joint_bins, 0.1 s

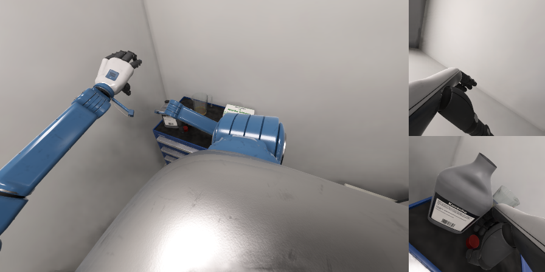R joints -12 39 16 121 5 -108 77, 481 -639 32, -1 0 -100, 14 -99 -1, 56, tips 22 28 176, 30 105 178, 6 105 178, -18 106 172, -39 109 155. L joints 73 -9 -79 79 9 -13 34, 674 -538 392, 49 -71 -50, 16 64 -75, 136, tips 21 15 175, 30 -149 177, 6 -149 178, -18 -150 173, -40 -147 146. Torso joints 563. Camera 88 -78 713, 26 -60 -76, -92 -40 0

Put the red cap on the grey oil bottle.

128 128 128 127 128 129 128 105 128 128 128 128 128 128 128 128 128 128 128 128 128 128 128 128 128 128 128 128 128 128 255 128 128 128 128 128 128 128 128 128 128 128 128 128 128 128 128
